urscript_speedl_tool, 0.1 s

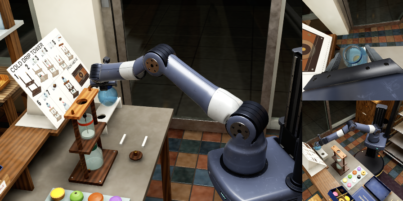R -268 867 1542, -2 67 74, 100 0 2, 78. Base. Camera 1031, -3 53 85, 100 7 0

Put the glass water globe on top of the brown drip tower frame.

speedl(in_tool([0.004, -0.002, -0.004, -0.04, 0.05, -0.04]), a=5)
rq_move(166)
set_base([0.000, 0.000, 0.00])
